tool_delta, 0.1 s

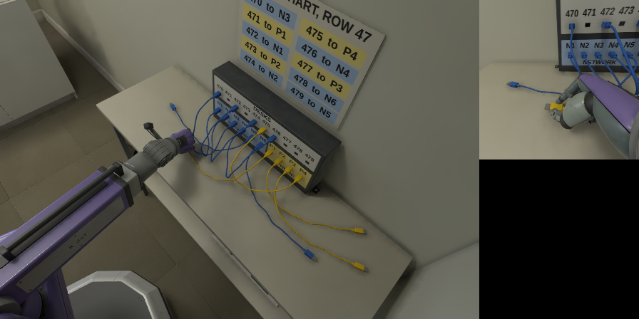R -181 844 667, -33 77 55, 85 0 52, 0, tips 15 39 122, 16 64 122, 6 33 76, -8 28 67, -17 30 58. Base. Camera 873, 4 82 56, 100 -5 0

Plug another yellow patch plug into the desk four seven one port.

R492477485518501479500t502520490i503480494m500499496r500500498l500500499 B500500500
